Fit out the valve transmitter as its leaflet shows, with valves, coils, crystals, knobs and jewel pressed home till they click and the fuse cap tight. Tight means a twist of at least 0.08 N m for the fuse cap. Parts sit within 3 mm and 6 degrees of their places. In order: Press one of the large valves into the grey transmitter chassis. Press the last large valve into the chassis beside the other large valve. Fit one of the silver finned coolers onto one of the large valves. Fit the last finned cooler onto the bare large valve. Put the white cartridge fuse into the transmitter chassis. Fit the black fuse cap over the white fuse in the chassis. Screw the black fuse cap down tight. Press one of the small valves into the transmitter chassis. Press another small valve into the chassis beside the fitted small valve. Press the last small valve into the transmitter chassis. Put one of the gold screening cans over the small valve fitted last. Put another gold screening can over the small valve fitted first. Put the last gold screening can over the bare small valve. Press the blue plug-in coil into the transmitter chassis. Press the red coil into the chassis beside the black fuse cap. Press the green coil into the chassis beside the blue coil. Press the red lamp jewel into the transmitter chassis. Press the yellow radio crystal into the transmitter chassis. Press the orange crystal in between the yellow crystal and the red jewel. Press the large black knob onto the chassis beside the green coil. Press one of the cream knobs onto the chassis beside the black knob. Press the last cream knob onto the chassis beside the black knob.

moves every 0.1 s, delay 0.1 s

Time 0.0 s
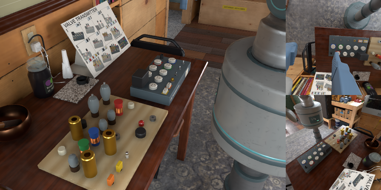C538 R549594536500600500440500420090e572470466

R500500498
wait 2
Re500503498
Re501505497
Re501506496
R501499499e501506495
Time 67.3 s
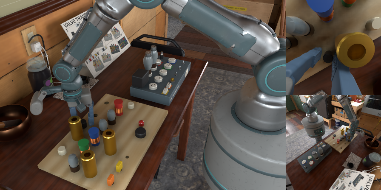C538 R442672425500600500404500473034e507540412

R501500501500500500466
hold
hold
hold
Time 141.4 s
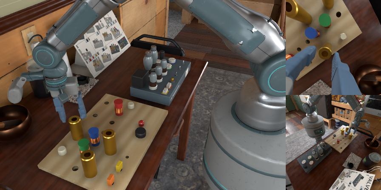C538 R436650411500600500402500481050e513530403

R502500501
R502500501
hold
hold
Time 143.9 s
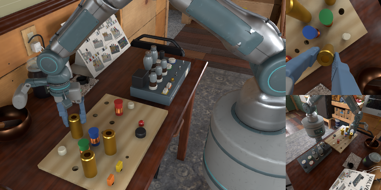C538 R437655412500600500402500481040e512531404

R501499500
hold
hold
hold
R501486500
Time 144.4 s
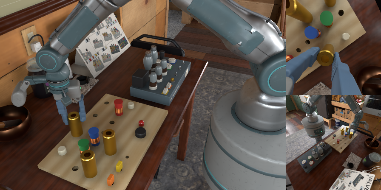C538 R437654412500600500402500481040e512531404

R503470502
R513458512
R524459526500499500500
R534465539
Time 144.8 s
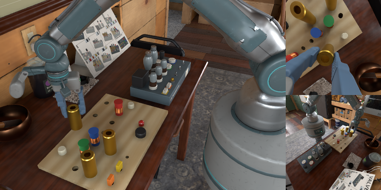C538 R440641415500600501402500481040e520521406

R540474546500499499500
R543482548500499499500
R544485549
R546488549501499499500
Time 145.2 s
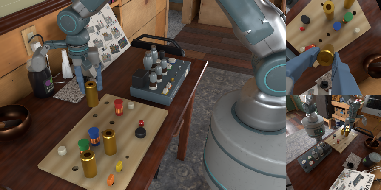C538 R456631433499600500402499480040e533511414

R547489549501498499500
R547490549
R546490551501499499500
R545489552501499499500
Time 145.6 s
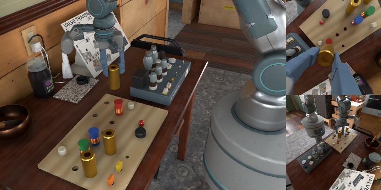C538 R475626453499600500403499478040e545504421

R544488552501498499500
R544488552
R545488552
R545488552500499500500
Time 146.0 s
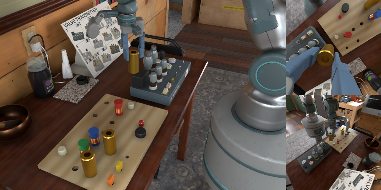C538 R493621474500600501403500476040e555501428

R545488551
R544489550501498499500
R543493550
R539506548
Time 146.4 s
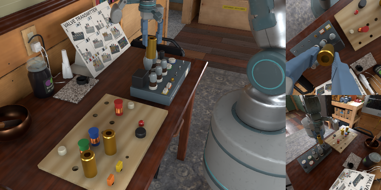C538 R511616495499600500404499474040e563501434

R534521543
R520532528501499499500
R508534512
R501523502
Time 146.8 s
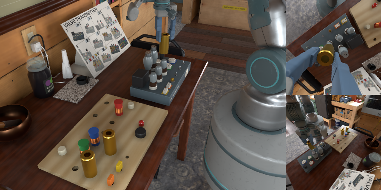C538 R523624510500600500404500473040e563506445

R500510499
hold
hold
hold
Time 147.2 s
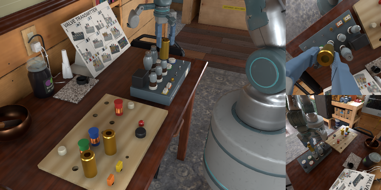C538 R523628510500600501404500473040e563507446

hold
R500500498
R499500498
R499500498
hold
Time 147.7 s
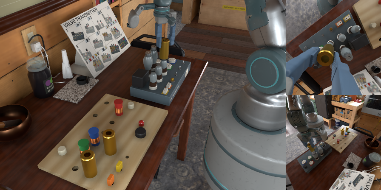C538 R522628510500600501404500473040e563507446

hold
R501500496
R502500494
hold
R501500497
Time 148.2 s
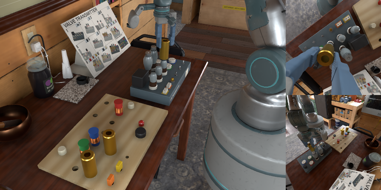C538 R523628509500600501404500473040e563506445

R500501498499500500500
hold
hold
hold
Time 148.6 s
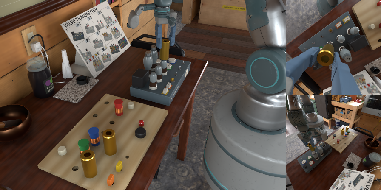C538 R523629509500600500404500473040e563507445

R500501499501501500500
hold
R500502499
R501505499
